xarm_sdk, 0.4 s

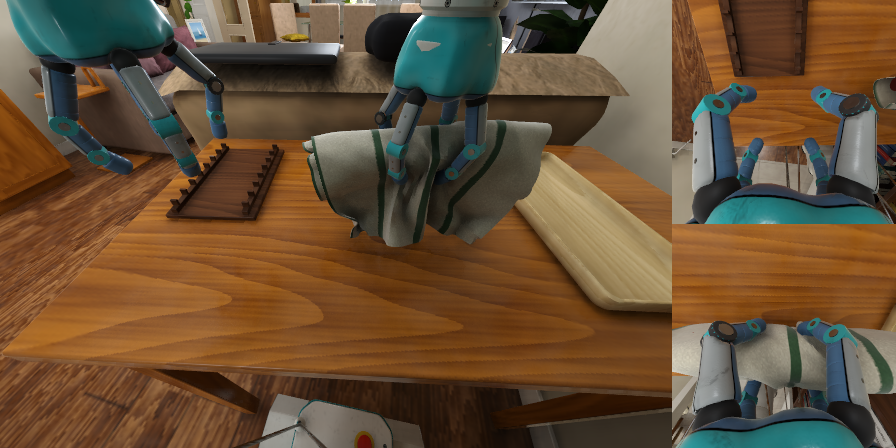R 402 -37 107, 0 0 -100, -58 -81 0, 50, tips 0 -34 123, 28 0 123, 0 29 123, -29 0 123. L 344 215 138, 9 1 -100, 78 -63 6, 79, tips 0 46 123, 46 0 123, 0 -46 123, -46 0 123. Base. Head 10 45. Camera 158 14 241, 70 12 -71, 17 -98 0
right.set_servo_cartesian([402.2, -37.2, 107.4, 180.0, -0.3, -35.8])
right.set_gripper_position(334)
right.move_thumb(0.0, -34.4, 123.2)
right.move_index(28.4, 0.0, 123.4)
right.move_middle(0.0, 28.6, 123.0)
right.move_ring(-29.2, 0.0, 123.3)
left.set_servo_cartesian([343.8, 215.1, 138.2, 176.4, -3.9, 51.2])
left.set_gripper_position(530)
left.move_thumb(0.0, 45.9, 123.2)
left.move_index(46.1, 0.0, 123.0)
left.move_middle(0.0, -46.1, 123.2)
left.move_ring(-45.7, 0.0, 123.2)
base.move(0.0, 0.0, 0.0)
head.move(10.0, 44.9)

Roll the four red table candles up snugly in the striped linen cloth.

right.set_servo_cartesian([414.4, -57.3, 110.4, 179.9, -0.1, -19.0])
right.set_gripper_position(323)
right.move_thumb(0.0, -33.6, 123.0)
right.move_index(27.3, 0.0, 123.1)
right.move_middle(0.0, 27.6, 122.7)
right.move_ring(-27.8, 0.0, 123.0)
left.set_servo_cartesian([343.8, 214.8, 138.3, 176.4, -3.9, 51.2])
left.set_gripper_position(534)
left.move_thumb(0.0, 46.5, 123.2)
left.move_index(46.0, 0.0, 123.0)
left.move_middle(0.0, -46.4, 123.2)
left.move_ring(-46.1, 0.0, 123.2)
